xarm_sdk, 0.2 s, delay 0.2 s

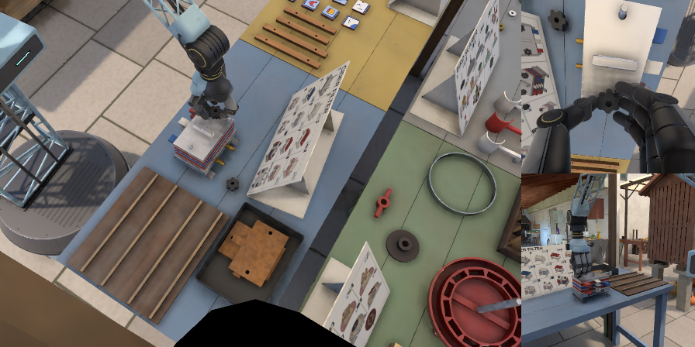R 697 315 143, 0 0 -100, -100 -1 0, 31, tips 0 -28 176, 30 19 177, 0 27 179, -30 20 176. Base. Camera 1105 -264 1222, -16 38 -91, 89 45 3
arm.set_servo_cartesian([697.2, 314.8, 142.9, -179.9, -0.1, -89.3])
arm.set_gripper_position(175)
arm.move_thumb(0.0, -27.8, 175.9)
arm.move_index(30.3, 19.4, 176.6)
arm.move_middle(0.0, 27.0, 178.9)
arm.move_ring(-30.3, 20.4, 176.3)
base.move(0.0, 0.0, 0.0)

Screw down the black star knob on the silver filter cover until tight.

arm.set_servo_cartesian([695.7, 314.9, 147.9, -179.9, -0.2, -87.3])
arm.set_gripper_position(186)
arm.move_thumb(0.0, -28.8, 175.9)
arm.move_index(30.3, 20.1, 176.3)
arm.move_middle(0.0, 28.0, 178.9)
arm.move_ring(-30.3, 21.4, 176.3)
base.move(0.0, 0.1, 0.0)
